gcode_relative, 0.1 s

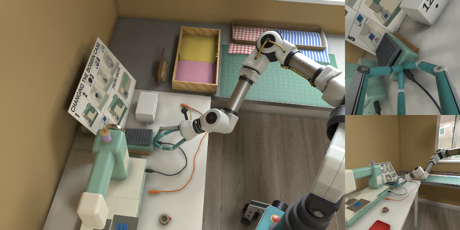R 673 101 794, 71 39 -58, -51 -28 -81, 4, tips 0 -4 196, 10 3 198, -11 2 198. Base. Camera 198 714 1982, 33 -51 -79, -84 -55 1

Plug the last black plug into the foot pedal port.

G91 G1 X-3.2 Y-1.8 Z2.9 A0.0 B0.0 C0.0 S28.8
M100 (thumb) 0.0 -2.8 0.3
M100 (index) 1.1 1.2 0.2
